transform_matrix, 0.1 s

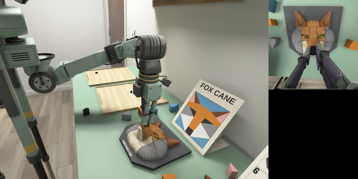R 495 -447 981, 0 0 -100, -13 -99 0, 14. Base. Camera 216 -781 1311, 50 74 -45, 83 -55 2
matrix: 0.991 -0.133 0.000 0.495 -0.133 -0.991 -0.003 -0.447 0.001 0.003 -1.000 0.981; gripper: 0.014
base: 0.000 0.000 0.000

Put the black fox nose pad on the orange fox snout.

matrix: 0.991 -0.133 0.000 0.495 -0.133 -0.991 -0.003 -0.447 0.000 0.003 -1.000 0.979; gripper: 0.008
